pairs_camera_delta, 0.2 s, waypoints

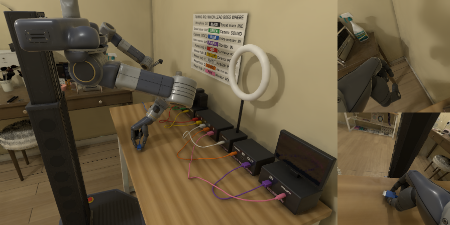R -138 151 957, -1 100 3, -100 -1 0, 6, tips 14 31 125, 16 59 126, 6 44 65, -10 40 58, -21 40 52. L -112 -207 1533, 29 80 52, 38 40 -84, 9, tips 17 -30 107, 17 -65 108, 7 -43 74, -10 -40 66, -21 -39 60. Base. Camera 567, 0 -91 -43

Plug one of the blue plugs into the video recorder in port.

R: position x=+0 y=-2 z=-1 grip=-6 thumb thumb_x=+4 thumb_y=+16 thumb_z=-5 index index_x=+2 index_y=-16 index_z=-6 middle middle_x=+0 middle_y=+1 middle_z=-2 ring ring_x=+0 ring_y=+1 ring_z=-1 little little_x=+0 little_y=+1 little_z=-1 | L: position x=+0 y=+0 z=+0 rotation rx=+0.1 ry=-0.1 rz=-0.3 grip=+1 thumb thumb_x=+0 thumb_y=+0 thumb_z=-1 index index_x=+0 index_y=+0 index_z=+0 middle middle_x=+0 middle_y=+0 middle_z=+0 little little_x=+0 little_y=+0 little_z=+0 | base forward=+0 left=+0 turn_left=+0.0
